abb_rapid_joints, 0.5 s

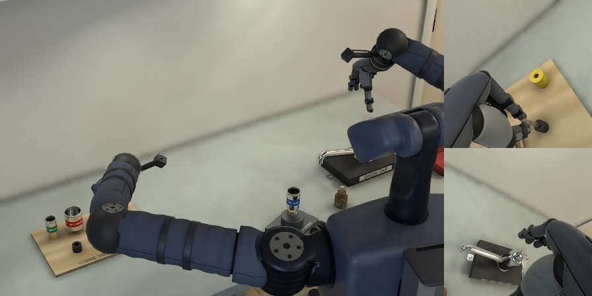R joints 102 34 -75 84 -111 89 -132, 640 -160 1171, 0 0 -100, 100 0 0, 96, tips 15 -12 123, 21 106 124, 4 106 125, -13 107 122, -28 104 102. L joints 108 69 -121 86 70 -48 48, 602 493 947, 0 1 -100, -94 -34 0, 0, tips 15 -34 124, 17 -51 125, 6 -44 68, -10 -40 60, -21 -40 54. Torso joints 680. Camera -918 562 2101, 82 -19 -54, -23 -97 -1
T_ROB_R: MoveAbsJ [101.8,33.6,-74.7,83.7,-110.7,88.5,-132.4], vmax, fine, tool0;
T_ROB_R: g_MoveTo 96.0;
T_ROB_R: Set_thumb [15.0,-12.0,123.1];
T_ROB_R: Set_index [21.1,105.6,124.2];
T_ROB_R: Set_middle [4.0,106.2,125.3];
T_ROB_R: Set_ring [-12.5,106.7,121.6];
T_ROB_R: Set_little [-28.1,104.4,102.2];
T_ROB_L: MoveAbsJ [108.0,69.0,-120.9,86.2,70.0,-48.2,47.5], vmax, fine, tool0;
T_ROB_L: g_MoveTo 0.0;
T_ROB_L: Set_thumb [14.8,-33.6,124.3];
T_ROB_L: Set_index [16.7,-51.0,125.4];
T_ROB_L: Set_middle [6.1,-43.8,68.0];
T_ROB_L: Set_ring [-9.9,-39.8,60.0];
T_ROB_L: Set_little [-21.3,-39.7,54.5];
Set_torso [679.9];

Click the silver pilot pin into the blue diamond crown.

T_ROB_R: Set_thumb [14.9,-11.9,123.1];
T_ROB_L: MoveAbsJ [113.1,69.1,-120.8,88.6,71.6,-53.3,47.1], vmax, fine, tool0;
T_ROB_L: g_MoveTo 0.4;
T_ROB_L: Set_thumb [16.7,-45.3,121.3];
T_ROB_L: Set_index [17.7,-45.6,123.3];
T_ROB_L: Set_middle [6.1,-43.9,63.6];
T_ROB_L: Set_ring [-9.9,-40.8,57.0];
T_ROB_L: Set_little [-21.5,-41.2,51.2];
